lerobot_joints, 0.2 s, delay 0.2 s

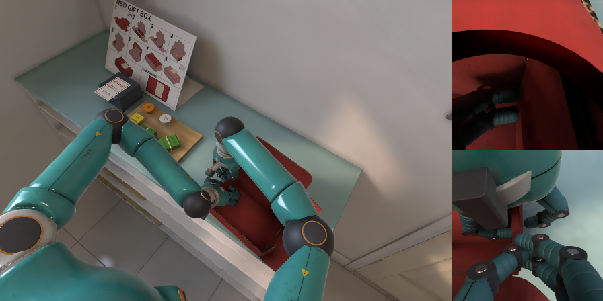R joints 112 18 -77 66 90 -87 -16, 518 97 902, 3 0 -100, 4 100 0, 0, tips 0 4 142, 12 -6 142, -12 -7 142. L joints 93 48 -88 122 32 -87 15, 513 86 837, 67 5 -74, -4 100 2, 15, tips 0 16 130, 12 -15 131, -12 -16 131. Torso joints 430. Base. Camera 158 -110 1645, 49 29 -82, 59 -80 7
{"right_j1.pos": 111.7, "right_j2.pos": 18.1, "right_j3.pos": -76.6, "right_j4.pos": 65.7, "right_j5.pos": 90.5, "right_j6.pos": -87.4, "right_j7.pos": -16.5, "right_grip.pos": 0, "right_thumb_x.pos": 0.0, "right_thumb_y.pos": 4.0, "right_thumb_z.pos": 141.6, "right_index_x.pos": 11.5, "right_index_y.pos": -5.8, "right_index_z.pos": 141.9, "right_middle_x.pos": -11.5, "right_middle_y.pos": -7.4, "right_middle_z.pos": 142.5, "left_j1.pos": 93.2, "left_j2.pos": 47.7, "left_j3.pos": -87.5, "left_j4.pos": 121.8, "left_j5.pos": 32.0, "left_j6.pos": -86.9, "left_j7.pos": 15.1, "left_grip.pos": 12, "left_thumb_x.pos": 0.0, "left_thumb_y.pos": 16.1, "left_thumb_z.pos": 129.8, "left_index_x.pos": 11.5, "left_index_y.pos": -15.4, "left_index_z.pos": 130.7, "left_middle_x.pos": -11.5, "left_middle_y.pos": -15.9, "left_middle_z.pos": 131.0, "t1.pos": 430.3, "forward.pos": 0.0, "left.pos": 0.0, "turn_left.pos": 0.0}

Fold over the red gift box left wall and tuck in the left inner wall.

{"right_j1.pos": 112.0, "right_j2.pos": 18.7, "right_j3.pos": -76.3, "right_j4.pos": 66.4, "right_j5.pos": 90.5, "right_j6.pos": -88.0, "right_j7.pos": -16.2, "right_grip.pos": 0, "right_thumb_x.pos": 0.0, "right_thumb_y.pos": -6.1, "right_thumb_z.pos": 144.4, "right_index_x.pos": 11.5, "right_index_y.pos": 6.5, "right_index_z.pos": 146.8, "right_middle_x.pos": -11.5, "right_middle_y.pos": 6.9, "right_middle_z.pos": 146.4, "left_j1.pos": 93.2, "left_j2.pos": 48.0, "left_j3.pos": -87.6, "left_j4.pos": 122.1, "left_j5.pos": 31.6, "left_j6.pos": -86.7, "left_j7.pos": 15.1, "left_grip.pos": 12, "left_thumb_x.pos": 0.0, "left_thumb_y.pos": 16.9, "left_thumb_z.pos": 129.7, "left_index_x.pos": 11.5, "left_index_y.pos": -15.2, "left_index_z.pos": 130.5, "left_middle_x.pos": -11.5, "left_middle_y.pos": -16.1, "left_middle_z.pos": 131.4, "t1.pos": 429.6, "forward.pos": 0.2, "left.pos": -0.1, "turn_left.pos": 0.0}
